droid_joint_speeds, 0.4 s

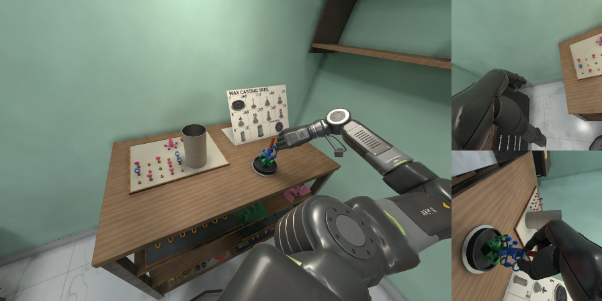R joints 106 129 -93 96 130 -73 -118, 237 -615 142, 58 -22 -79, 38 92 3, 3, tips 15 34 124, 16 58 126, 7 45 63, -10 43 56, -22 42 50. L joints 139 20 -67 88 97 -116 71, 367 50 510, 0 1 -100, -100 0 0, 96, tips 15 12 123, 21 -106 124, 4 -106 125, -13 -107 122, -28 -104 102. Torso joints 252. Head -49 37. Camera 94 -68 532, 48 -60 -64, -75 -66 6

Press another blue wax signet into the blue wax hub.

[0.04, -0.02, -0.10, -0.06, 0.02, -0.04, -0.14, 1.00, -0.004, -0.001, 0.000, 0.000, 0.000, 0.000, 0.000, 0.000, 0.000, 0.000, 0.000, 0.000, 0.000, 0.000, 0.000, 0.00, 0.00, 0.00, 0.00, 0.00, 0.00, 0.00, 0.00, 0.000, 0.000, 0.000, 0.000, 0.000, 0.000, 0.000, 0.000, 0.000, 0.000, 0.000, 0.000, 0.000, 0.000, 0.000, 0.000, 0.00, 0.00]
